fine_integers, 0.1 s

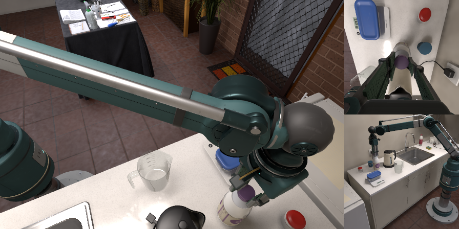R 829 -691 244, 0 0 -100, 0 -100 0, 42. Camera 566 -773 808, 27 58 -77, 91 -42 0
82899,-69125,24390,31408,-21,-1,4172

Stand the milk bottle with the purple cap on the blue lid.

82901,-69137,24694,31426,-39,8,3265
